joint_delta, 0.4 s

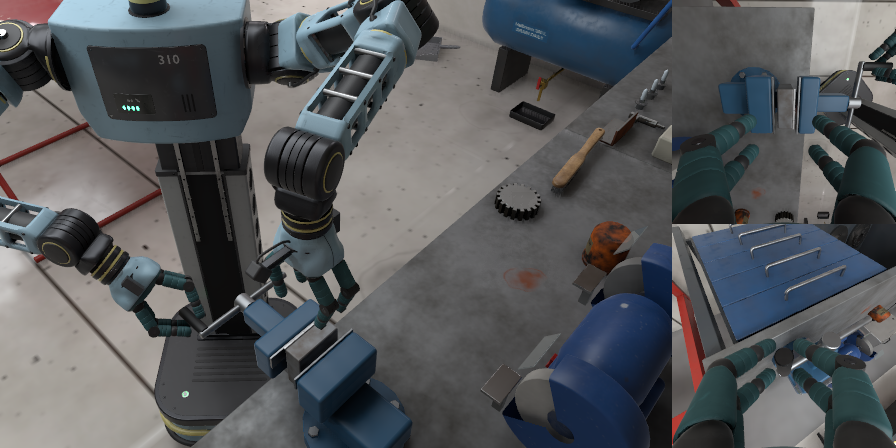R joints 65 37 -87 111 -114 36 131, 439 70 995, 21 74 -64, -61 61 50, 17, tips 19 -16 131, 19 17 131, -19 17 131, -19 -17 131. L joints -46 141 43 84 -55 80 -107, 528 271 1152, 0 0 -100, -71 -71 0, 57, tips 19 37 131, 19 -36 131, -19 -36 131, -19 36 131. Torso joints 780. Camera 1017 293 1748, -72 2 -69, 2 100 0

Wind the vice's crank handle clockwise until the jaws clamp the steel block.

R500500500500500500500483t500510500i500492500m500492500r500508500 L500500500500500500500501t500500500i500500500m500500500r500500500
